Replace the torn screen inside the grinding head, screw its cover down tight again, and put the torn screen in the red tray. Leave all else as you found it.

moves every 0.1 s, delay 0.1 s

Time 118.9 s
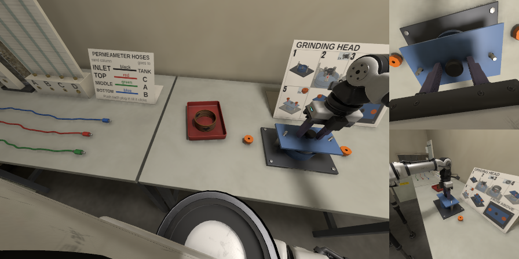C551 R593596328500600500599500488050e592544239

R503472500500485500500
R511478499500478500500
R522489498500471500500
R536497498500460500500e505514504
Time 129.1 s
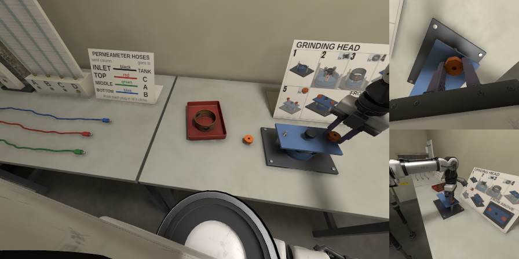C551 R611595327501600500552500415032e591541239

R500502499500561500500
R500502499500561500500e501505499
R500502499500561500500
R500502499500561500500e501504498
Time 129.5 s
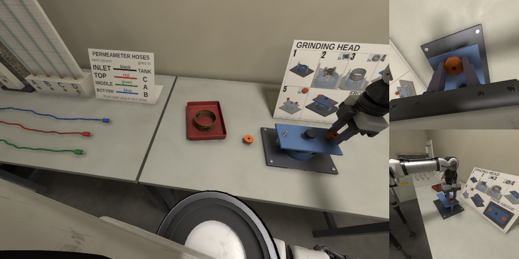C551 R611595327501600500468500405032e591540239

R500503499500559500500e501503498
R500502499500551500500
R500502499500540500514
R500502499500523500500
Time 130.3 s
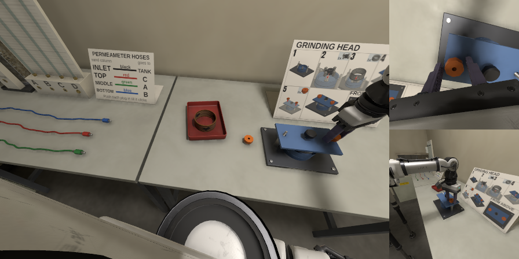C551 R611596327500600499405500468046e590540239

R500500500500498500500
R501500500500486500500
R501500500500471500500e502506499
R500500500500456500500
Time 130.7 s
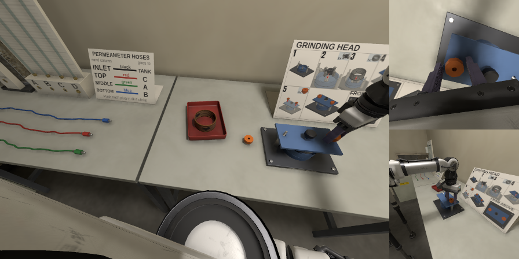C551 R611596327500600500411500455046e591541239

R500500500500447500500e503511498
R500500500500443500500
R500500500500441500500e504513501
R500500501500441500500
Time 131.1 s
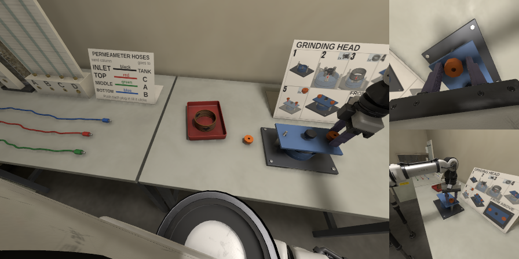C551 R611596327501600500467500406046e592546239

R500500501500441500500e503510502
R500500501500441500500
R500500500500441500500e502508501
R500501500500441500500
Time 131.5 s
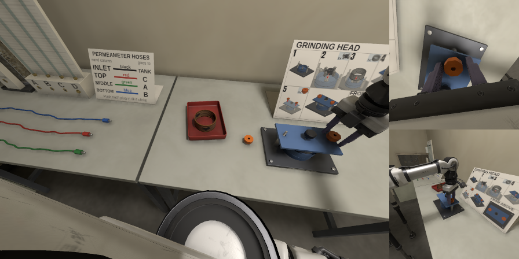C551 R611596327500600501550500413046e594551239

R500500500500441500500e502509501
R500501500500441500500
R500500500500441500500e500498501
R500501500500441500500e498491499
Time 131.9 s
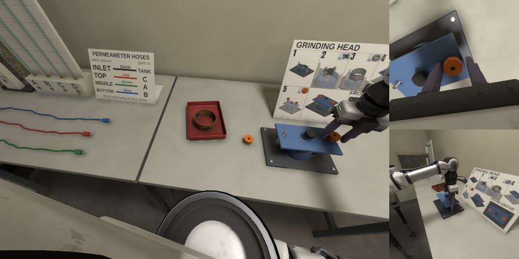C551 R611596326499600501598501481046e595555240

R500500500500442499500
R499500501500442499500e501506500
R499500501500441500500e501503502
R499500500500441500500e499493501
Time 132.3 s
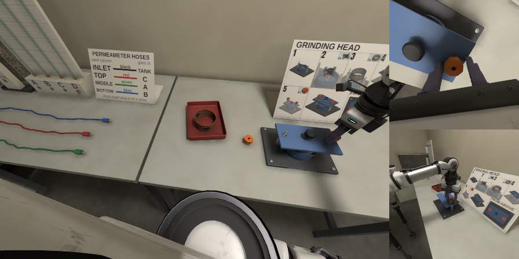C551 R611596326500600500579500561046e594555240

R500500499500441500500e499496499
R501500500500441500500
R501501501500441500500e502508502
R500501501500441500500e499495500
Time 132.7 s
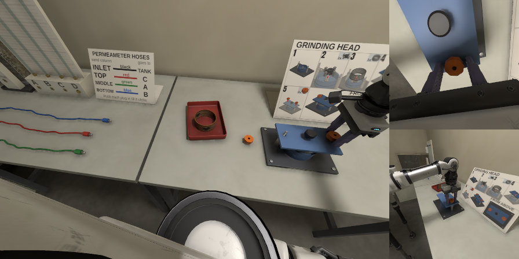C551 R612596327499600500505500600046e594555240

R499500500500443500500e498492498
R499500499500451500500
R500500500500461500460e501504501
R500500501500478500460
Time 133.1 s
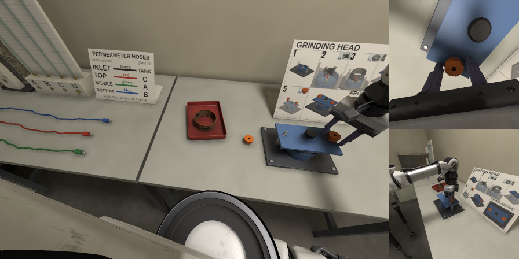C551 R612596327500600499435500576046e594554240

R500499500500492500460
R500500500
R500501500500500500460
R500501500500501500490
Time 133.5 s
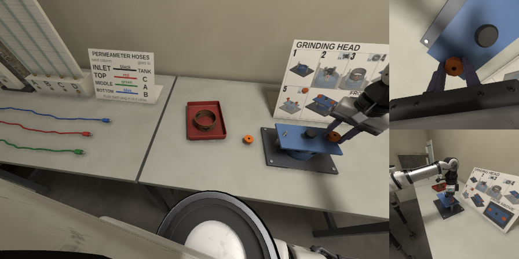C551 R612596327500600499425500566032e595555240

R500501500500500500490
R500501500500500500490
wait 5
R500501500500514500500
R500501500500530500500e499495499
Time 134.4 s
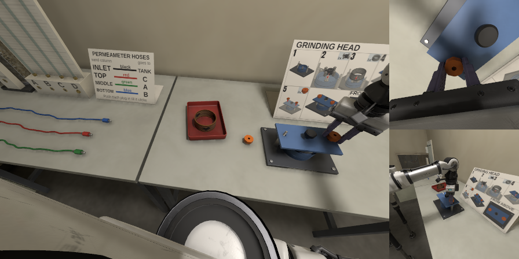C551 R612596327500600499426500568032e595555240

R500501500500545500500e498490499
R500501500500554500500
R499500500500558500500e497490497
R499500500500559500500
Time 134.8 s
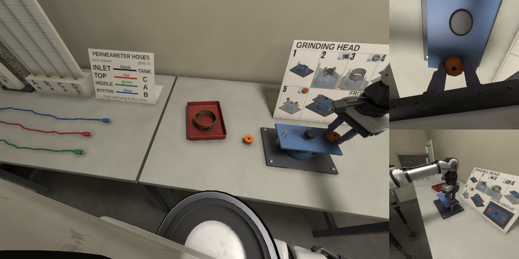C551 R612596327499600500485500599032e594552240

R499500500500559500500e497488500
R500500500500559500500
R500500500500559500500e496486499
R500500500500559500500
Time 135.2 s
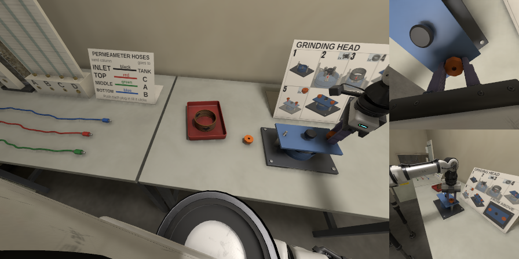C551 R612596326499600500565500576032e593547239

R500500500500559500500e495485500
R500501500500559500500
R500501500500559500500e499495501
R500501500499559500500
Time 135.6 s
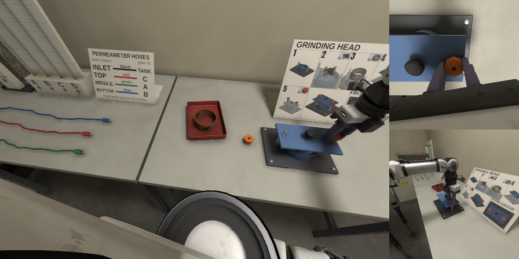C551 R611596326500600501600500500032e591542239

R500501500500559500500
R500500500500559500500e500501500
R500500500499559500500
R500500501500559500500e500500501
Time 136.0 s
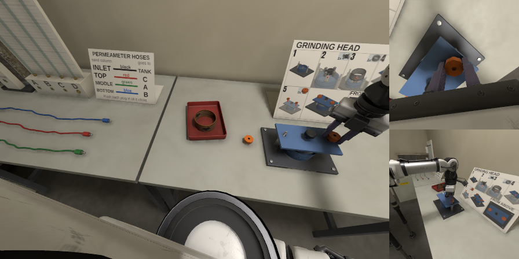C551 R611596327500600501566500425032e591541239

R500500500500559500500e501503500
R500500500500559500500
R500500500500559500500e500499500
R500500500500559500500e501502500
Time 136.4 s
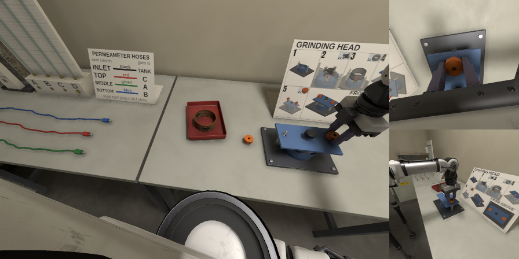C551 R611596327501600500486500401032e591541239

R500500500500559500500
R500500500500557500500e499498500
R500501500500549500500e501503500
R500501500500539500514
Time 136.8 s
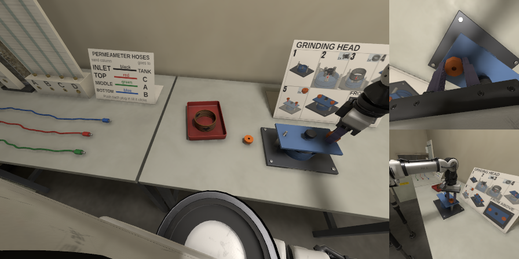C551 R611596327501600500418500443032e591541239

R500501500500522500500
R500501500500508500500
hold
R500500500
